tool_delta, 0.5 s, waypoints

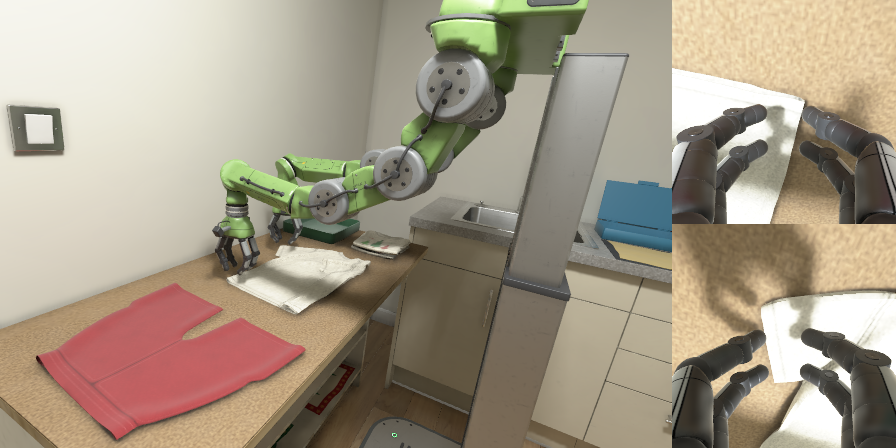R -142 416 1193, 1 100 -1, 99 -1 -12, 30, tips 18 -23 147, 18 23 147, -18 23 146, -18 -23 146. L -238 417 923, 3 100 -1, -92 3 39, 30, tips 18 23 147, 18 -23 147, -18 -23 147, -18 23 147. Base. Camera 466, 3 28 96, 100 -10 0

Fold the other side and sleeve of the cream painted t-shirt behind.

R504492511501500491500t500500500i500501500m500500500r500500501 L498508510498500500501t500500500i500500500m500500500r500500500 B500500500
